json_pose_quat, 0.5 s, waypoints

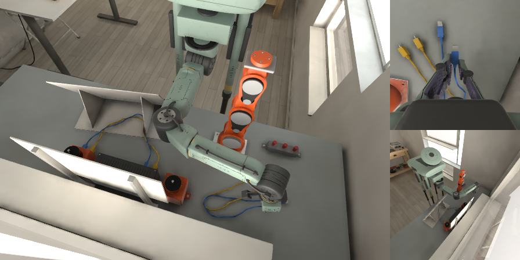R 709 378 83, -1 25 -97, 98 19 4, 15. Base. Camera 933 152 860, -50 -12 -86, -27 96 3
{"arm": {"position": [0.709, 0.378, 0.083], "rotation": [0.084, -0.631, -0.765, -0.094], "gripper": 0.015}, "base": [0.000, 0.000, 0.000]}

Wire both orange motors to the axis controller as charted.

{"arm": {"position": [0.675, 0.185, 0.096], "rotation": [0.027, -0.794, -0.587, -0.156], "gripper": 0.000}}
